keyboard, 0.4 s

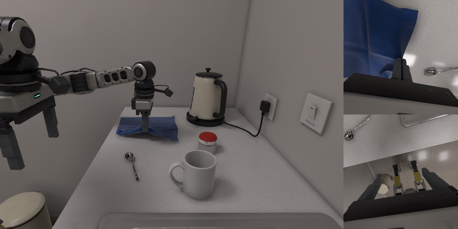R -273 214 352, 0 100 0, 2 0 -100, 110. L -89 313 649, 0 100 0, 0 0 -100, 2. Camera 1275, 1 37 93, 100 -2 0

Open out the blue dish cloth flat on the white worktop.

L> r8 w12 k5 q1 x1
